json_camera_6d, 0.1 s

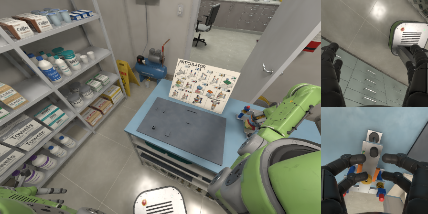R 563 96 661, 1 57 82, -100 -8 6, 25, tips 19 -21 131, 18 20 131, -18 20 131, -18 -20 131. L -485 383 480, 0 64 77, 98 -13 11, 126, tips 18 74 147, 18 -74 147, -18 -74 147, -18 74 147. Base. Head -10 50. Camera 700, 0 -64 -77
{"right": {"position": [0.563, 0.096, 0.661], "rotation": [-0.099, 0.818, -0.567, -0.995, -0.078, 0.061], "gripper": 0.025, "thumb": [0.019, -0.021, 0.131], "index": [0.018, 0.020, 0.131], "middle": [-0.018, 0.020, 0.131], "ring": [-0.018, -0.020, 0.131]}, "left": {"position": [-0.485, 0.383, 0.480], "rotation": [-0.173, -0.757, 0.630, 0.985, -0.134, 0.110], "gripper": 0.126, "thumb": [0.018, 0.074, 0.147], "index": [0.018, -0.074, 0.147], "middle": [-0.018, -0.074, 0.147], "ring": [-0.018, 0.074, 0.147]}, "base": [0.000, 0.000, 0.000], "head": [-0.174, 0.877]}

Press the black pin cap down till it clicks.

{"right": {"position": [0.563, 0.096, 0.660], "rotation": [-0.102, 0.819, -0.565, -0.995, -0.080, 0.064], "gripper": 0.025, "thumb": [0.019, -0.020, 0.131], "index": [0.018, 0.019, 0.131], "middle": [-0.018, 0.019, 0.131], "ring": [-0.018, -0.019, 0.130]}, "left": {"position": [-0.485, 0.383, 0.480], "rotation": [-0.173, -0.756, 0.631, 0.985, -0.134, 0.109], "gripper": 0.126, "thumb": [0.018, 0.074, 0.147], "index": [0.018, -0.074, 0.147], "middle": [-0.018, -0.074, 0.147], "ring": [-0.018, 0.074, 0.147]}, "base": [0.000, 0.000, 0.000], "head": [-0.173, 0.877]}
